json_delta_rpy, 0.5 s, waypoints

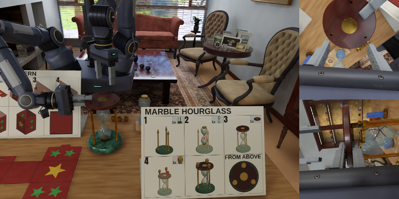R 475 100 211, -9 100 0, -1 0 -100, 12. L 456 162 299, -1 0 -100, -69 -73 0, 72. Base. Camera 1221 332 615, -89 0 -46, -2 100 3

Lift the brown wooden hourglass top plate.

{"right": {"position": {"x": 1.7, "y": -8.0, "z": 12.0}, "rotation": {"roll": -0.2, "pitch": -0.2, "yaw": -0.5}, "grip": 0.00}, "left": {"position": {"x": -0.1, "y": -0.4, "z": 0.3}}, "base": {"forward": 0.1, "left": 0.0, "turn_left": 0.0}}
